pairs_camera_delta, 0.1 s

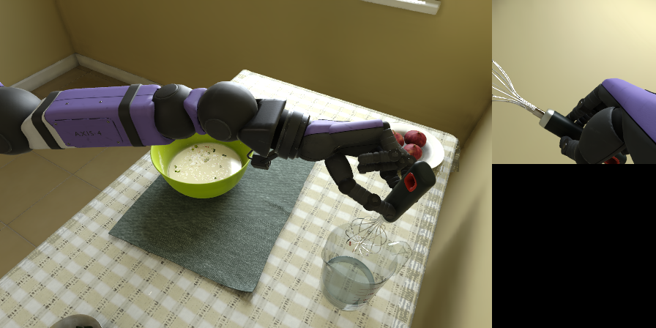R 183 44 411, 54 80 -26, 84 -51 18, 14, tips 15 32 122, 24 61 123, 6 60 123, -8 29 64, -17 31 56. Base. Camera 671, 0 -70 -72

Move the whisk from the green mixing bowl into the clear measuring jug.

position x=+5 y=+30 z=+25 rotation rx=+1.8 ry=-0.9 rz=+1.6 grip=-14 thumb thumb_x=+2 thumb_y=+19 thumb_z=-8 index index_x=-1 index_y=-8 index_z=-2 middle middle_x=+0 middle_y=-8 middle_z=-3 ring ring_x=+0 ring_y=+1 ring_z=-1 little little_x=+1 little_y=+0 little_z=+1 | base forward=+0 left=+0 turn_left=+0.0
